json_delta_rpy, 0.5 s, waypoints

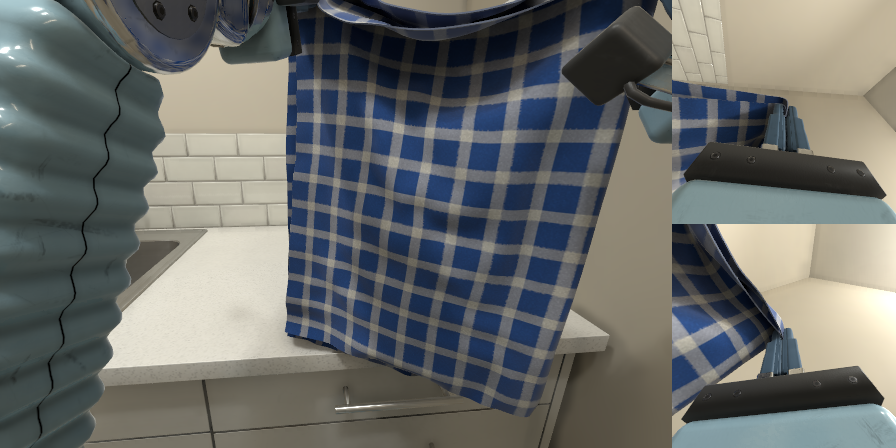R 214 294 1317, 17 66 73, -18 -71 68, 3. L -27 430 1337, 34 88 32, -12 -30 95, 6. Camera -21 94 1201, 9 95 -29, 100 -9 0

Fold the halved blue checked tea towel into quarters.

{"right": {"position": {"x": 2.7, "y": 29.9, "z": -25.0}, "rotation": {"roll": -0.3, "pitch": 0.1, "yaw": 0.0}, "grip": 0.02}, "left": {"position": {"x": 13.6, "y": 38.9, "z": -30.0}, "rotation": {"roll": -0.3, "pitch": 0.2, "yaw": -0.2}, "grip": 0.02}}
